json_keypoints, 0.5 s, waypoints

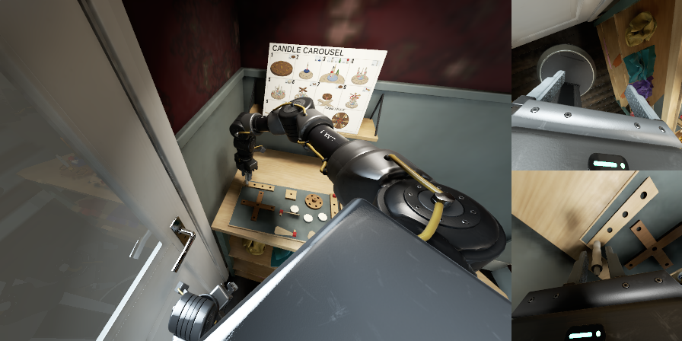R 609 -381 81, 0 0 -100, -100 -7 0, 32. L 253 -18 60, 13 -22 -97, 7 -97 23, 110. Base. Head -38 47. Camera 113 -50 748, 54 -42 -73, -62 -79 0
{"right": {"points": [608.6, -381.2, 201.4, 634.5, -379.0, 81.5, 582.9, -382.8, 81.4]}, "left": {"points": [237.2, 8.1, 175.6, 257.7, -81.5, 74.7, 248.1, 44.6, 44.6]}, "base": [0.0, 0.0, 0.000], "head": [-0.664, 0.814]}

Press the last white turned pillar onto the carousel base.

{"right": {"points": [608.7, -381.6, 201.3, 618.9, -380.6, 81.3, 599.0, -382.1, 81.3]}, "left": {"points": [236.9, 7.9, 175.7, 257.5, -81.6, 74.8, 247.9, 44.5, 44.6]}, "base": [-0.1, -0.1, 0.000]}
